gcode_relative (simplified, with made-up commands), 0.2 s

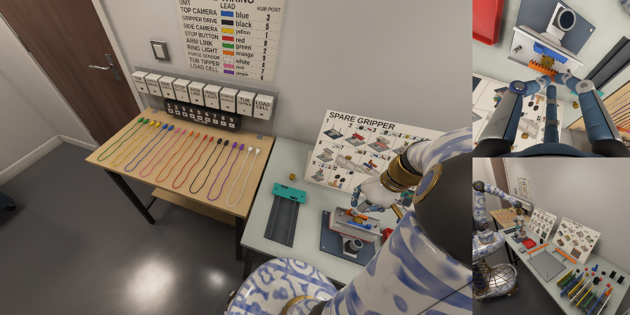R 404 -90 930, 2 8 -100, 5 100 8, 9, tips 0 -9 147, 13 6 148, -13 8 149. Base. Camera 14 177 1478, 63 22 -75, 33 -94 0

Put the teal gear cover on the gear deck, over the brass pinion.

G91 G1 X-0.7 Y-0.2 Z1.1 A0.0 B0.0 C0.0 S18.7
M100 (thumb) 0.0 -5.5 0.0
M100 (index) 2.4 1.3 -1.1
M100 (middle) -2.1 -0.2 -1.0
